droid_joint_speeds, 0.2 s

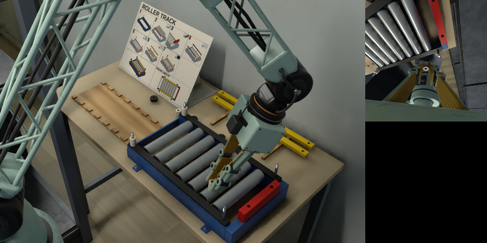R joints 28 28 114 2 62 0, 505 -239 182, -34 23 -91, -51 -86 -2, 19. Torso joints 55. Camera -42 -694 990, 52 55 -65, 73 -68 0

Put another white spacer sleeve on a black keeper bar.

[0.20, 0.09, -0.11, -0.09, 0.02, -0.14, 0.94, 0.000]
